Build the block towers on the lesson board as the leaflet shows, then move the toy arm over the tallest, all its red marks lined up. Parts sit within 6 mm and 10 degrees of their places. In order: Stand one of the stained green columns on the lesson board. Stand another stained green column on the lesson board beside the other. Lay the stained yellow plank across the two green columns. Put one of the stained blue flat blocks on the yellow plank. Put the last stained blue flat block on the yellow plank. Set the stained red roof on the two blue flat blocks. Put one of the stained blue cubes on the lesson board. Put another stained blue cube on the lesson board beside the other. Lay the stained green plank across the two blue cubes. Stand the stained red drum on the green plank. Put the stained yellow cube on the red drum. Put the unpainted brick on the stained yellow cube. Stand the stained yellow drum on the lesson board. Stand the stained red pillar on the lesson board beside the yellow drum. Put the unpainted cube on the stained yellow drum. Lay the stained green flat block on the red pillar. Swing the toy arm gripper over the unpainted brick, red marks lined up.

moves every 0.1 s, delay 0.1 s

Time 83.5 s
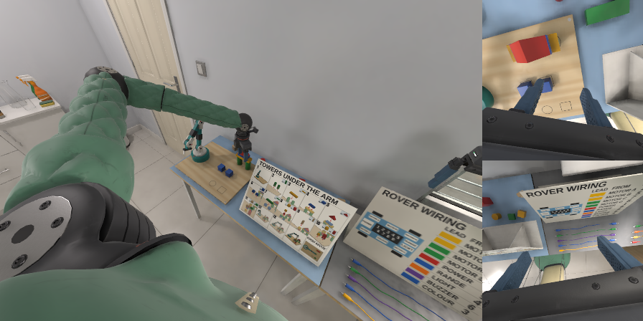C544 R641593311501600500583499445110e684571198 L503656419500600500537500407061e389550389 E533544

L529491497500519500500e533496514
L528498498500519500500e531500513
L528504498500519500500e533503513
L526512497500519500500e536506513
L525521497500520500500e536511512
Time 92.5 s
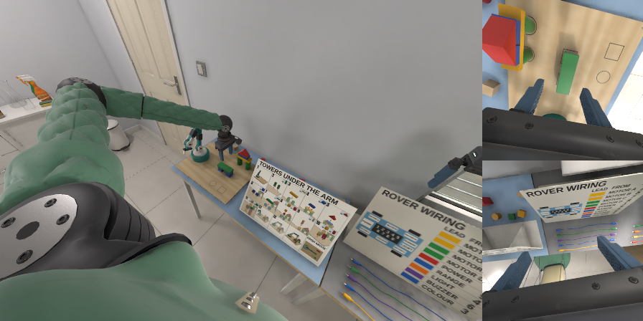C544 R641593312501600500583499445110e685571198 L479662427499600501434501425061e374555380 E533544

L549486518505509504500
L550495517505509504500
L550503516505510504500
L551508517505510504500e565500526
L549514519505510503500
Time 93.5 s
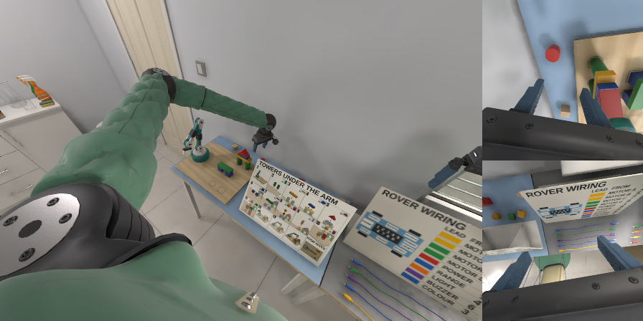C544 R641594311500600500583499445110e684571197 L528669446489597520413500451061e427555401 E533544

L508534503502502500500
L502522501
L498511499
hold
hold
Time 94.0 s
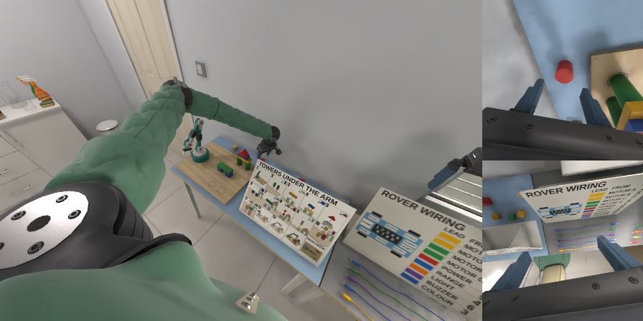C544 R641594311500600500583499445110e684571197 L534684447488597523411500454061e436564402 E533544

hold
L499499500
hold
L498499500
L497499500
hold
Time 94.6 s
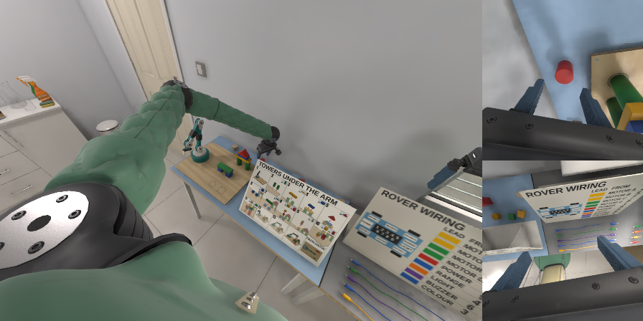C544 R641594311500600500583500445110e684571197 L534685448489597523411500454061e436565402 E533544

hold
hold
L500501499497502499500
L501503499495504498500
L501505499493504497500
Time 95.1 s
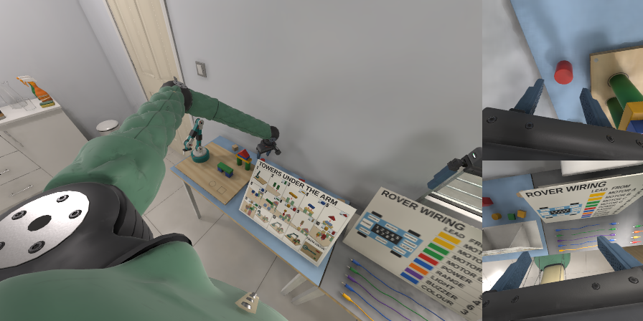C544 R641594311500600500583500445110e684571197 L534685448490597520410500456061e436565402 E533544

L500505498491505496500e506509500
L499505498491505496500e506510500
L500505498491505496500
L500507499492505496500
L499511498493504496500
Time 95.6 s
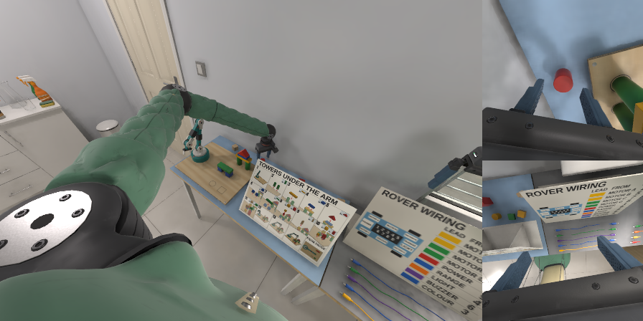C544 R641593311500600500583500445110e684571197 L534689447497600505406499465061e435568401 E533544

L499516498496502498500
L499521499
L500519500
L500512500500500500500
L500505499
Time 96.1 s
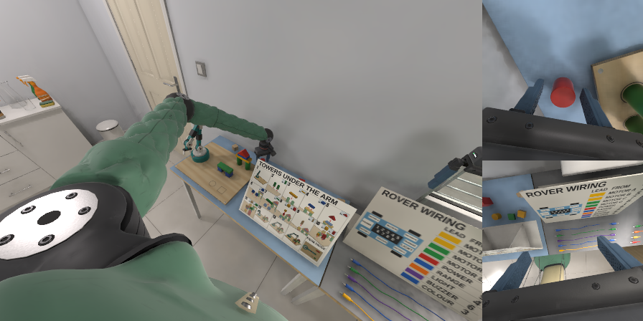C544 R641594311500600500583499445110e684571197 L534698447500600500405500467061e436575400 E533544

hold
hold
L499498499500500500463
hold
hold
hold
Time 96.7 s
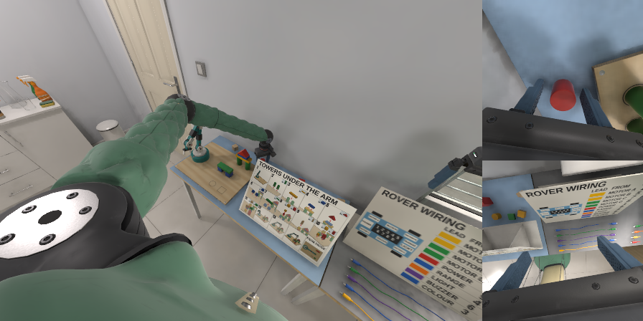C544 R641594311500600500583500445110e684571197 L534699447500600500405500467053e437576400 E533544

hold
hold
L499496500
L500487500e507497501
L500476499e504491502
L498461498e497484502
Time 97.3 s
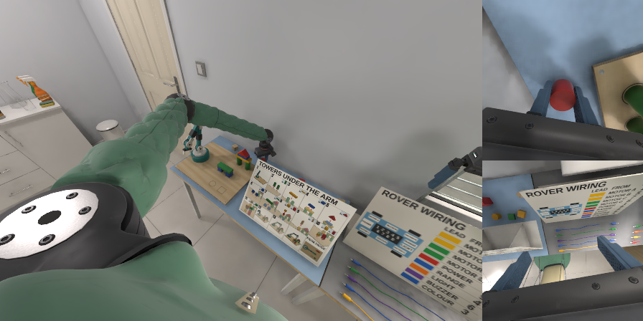C544 R641594311500600500583499445110e684571197 L535697447500600500405500467034e436575400 E533544

L494452495500499500500e489479501
L489448490500497500500e483476500
L484452483499495500500
L476459477499493500500
L469469472500491500500
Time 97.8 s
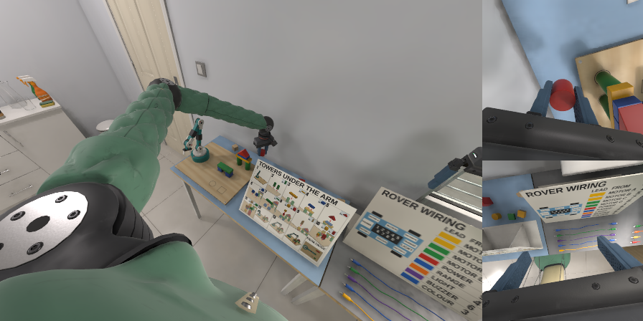C544 R641594311500600500583500445110e684571197 L531674443500600500407500463034e424561400 E533544

L464478469500489500500e464490491
Re500502506 L460484469499488500500e464491489
L455492473499488500500e462497487
L450498479499487500500e460500485
L448501487499487500500e461502483
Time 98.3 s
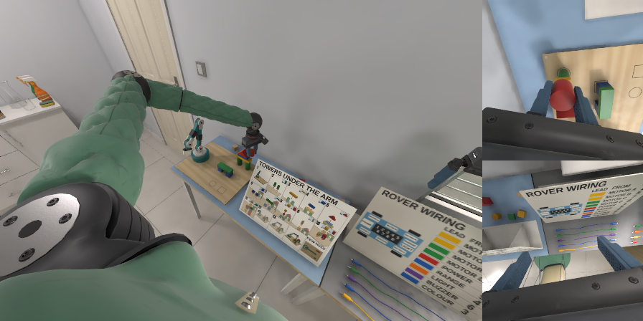C544 R641594311500600500583500445110e684571197 L512663428500600501416501446034e400555394 E533544

L448504493499488501500
L447509498500488501500
L450513503500488500500
L457518503500490500500
L466522502500493500500e489505493
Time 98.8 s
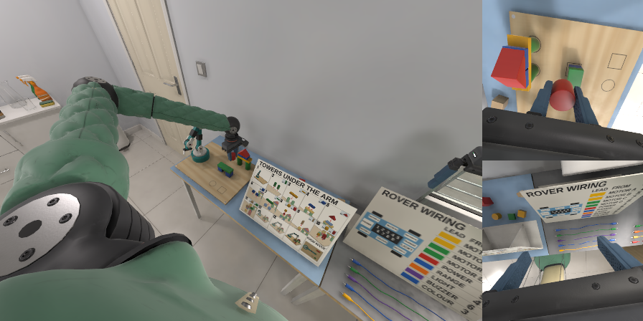C544 R641593312500600500583499445110e685571198 L484667425500600500431500428034e378557383 E533544

L480520500500496500500
L493515499
L498508498501499501500
L500501499
L500498499500500500500
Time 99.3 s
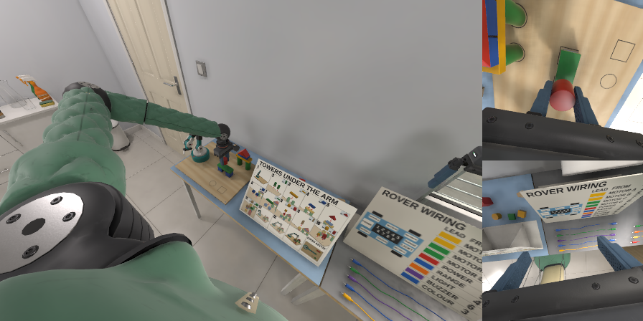C544 R641593312500600500583499445110e685571198 L475676426500600500436500423034e374559380 E533544

hold
hold
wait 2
L501498498
L502498497
hold
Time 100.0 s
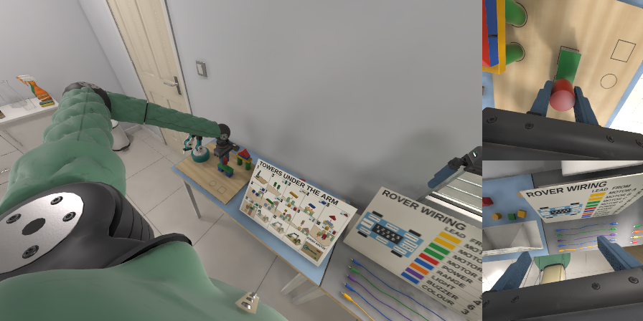C544 R641593312501600500583499445110e685571198 L475677426500600500436500423034e374559380 E533544

hold
hold
L500506498
L500514497
L500514497
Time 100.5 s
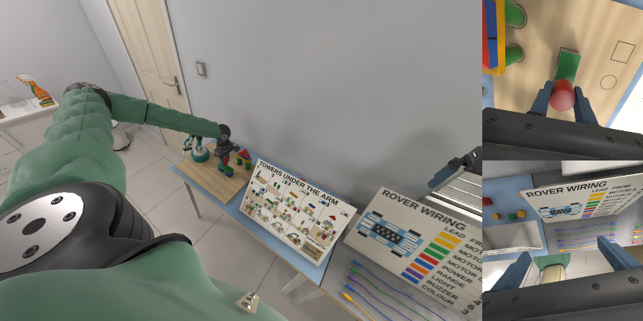C544 R641593312501600500583499445110e685571198 L475678426500600500436500423034e374559380 E533544

L501509498
L500504499
L500500499500500500518
hold
hold
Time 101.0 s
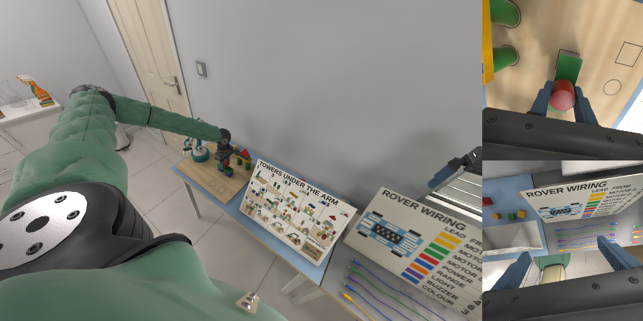C544 R641593312501600500583499445110e685571198 L475683425500600499436499423034e376561381 E533544

hold
L500496499
L500487499
L500476500
L503464498e497488499
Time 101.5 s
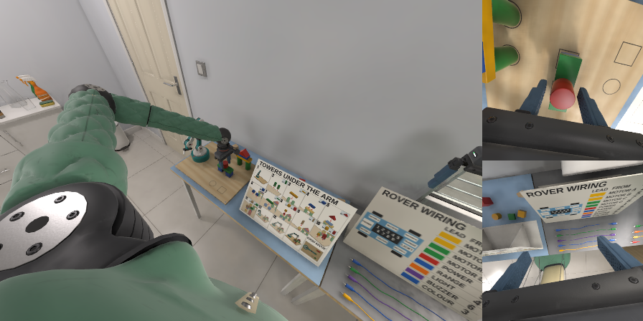C544 R641593312500600500583499445110e685571198 L475681425500600499436500423052e375561381 E533544

L509456497500498501503
L521459495501495502500
L533469494501493504500
L544482492500491505500
L552490492500490506500e555495531
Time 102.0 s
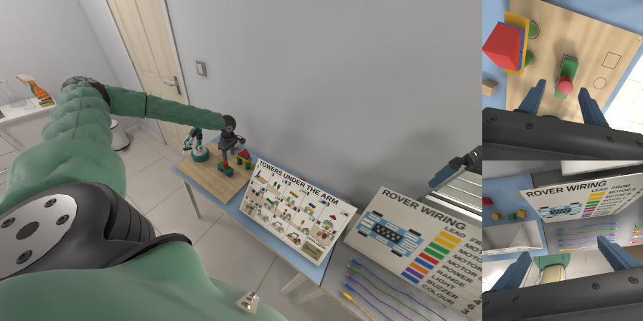C544 R641593312501600500583499445110e685571198 L484662424497600501442499419055e377555382 E533544

L552495491501490506500e559496530
L550495488501489506500e558497526
L548497484501488505500e558502523
L548500480501489505500e559504521
L545505476501489505500e559505518
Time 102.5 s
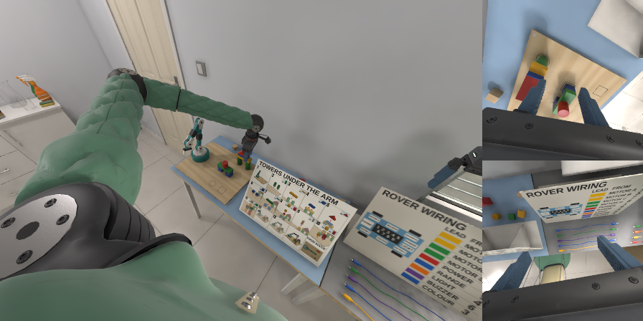C544 R641594311500600500583499445110e684571197 L511660418486599500460494409055e404553395 E533544

L544508471501489506500e560507515
L541509469500489506500e559508512
L541510468500489505500
L541512468501489505500
L540513468501489505500e559514504
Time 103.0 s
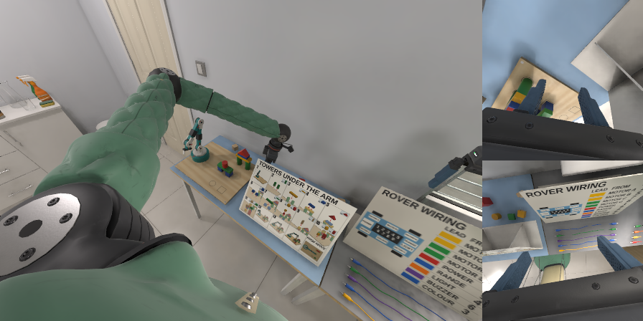C544 R641593311500600500583499445110e684571198 L534664403476597497480492402055e432555402 E533544

L540512468501490505500
L541510468501490505500
L540510468500489505500e556517496
L540511467500489505500e558518493
L540513468501489505500e558520490
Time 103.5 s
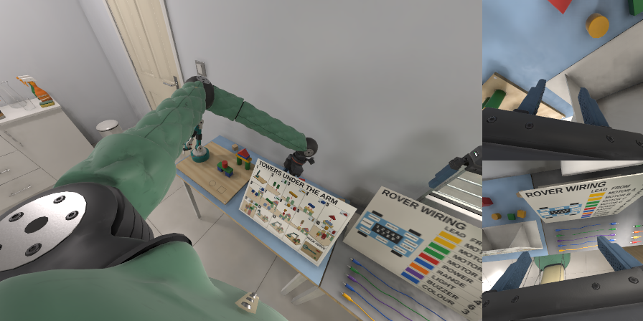C544 R641593311500600500583500445110e684571198 L556671386467594493501493400055e461562402 E533544

L541513468501489505500e558523487
L540513468501489505500e554523485
L538513467501489505500e552522483
L538511468501490505500e552523480
L540510467500490505500e553522477
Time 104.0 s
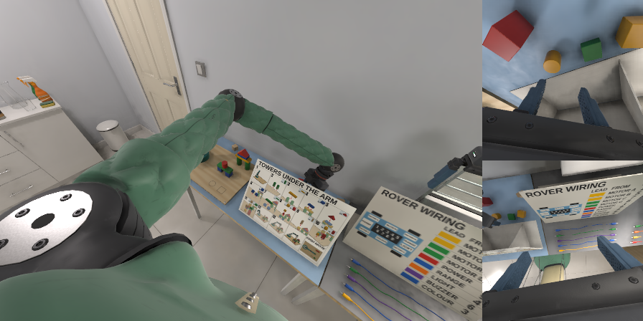C544 R640594311500600500583500445110e683571198 L578679369460590487523496403055e488571396 E533544

L540509469500490504500
L536508472501491504500
L528506478501493503500
L517505486501495501500
L507502494
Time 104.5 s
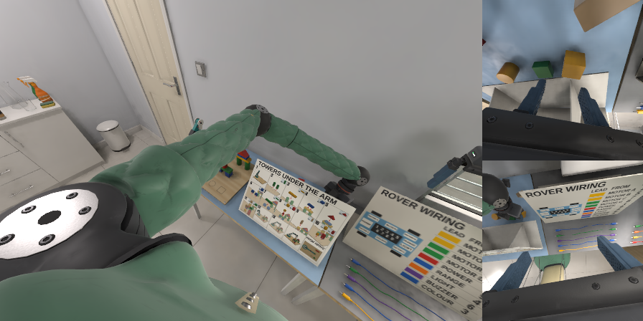C544 R640594312500600500583500445110e683571198 L598685353454587480539500408055e510581385 E533544

hold
L498498500500500500500
hold
L499500499
L498506500500498500500e506507495
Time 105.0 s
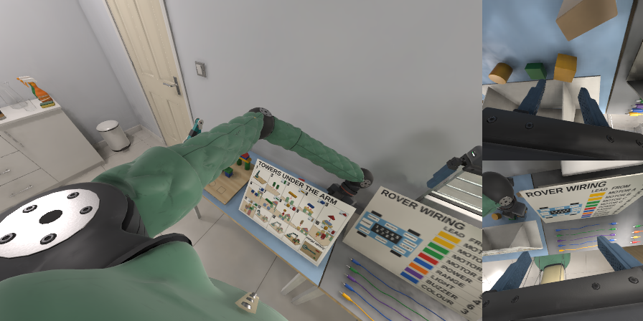C544 R640593312500600500583500445110e683571198 L600686352454587480541500409055e512582383 E533544

L497513501500496500500e505512494
L497518501500496500500e504516493
L498519499e507518491
L499515499e508515491
L499510499
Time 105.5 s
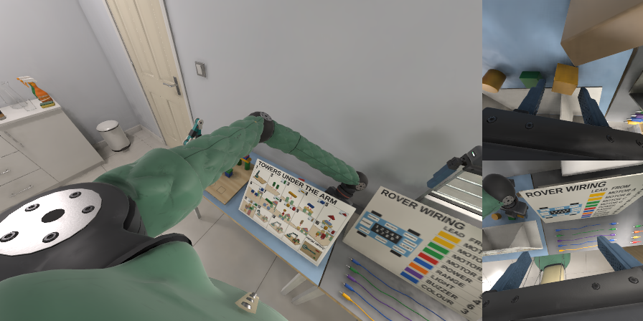C544 R640593312500600500583500445110e683571198 L600693352455586477545500411055e512586382 E533544

hold
hold
L499498500500500499469
hold
hold
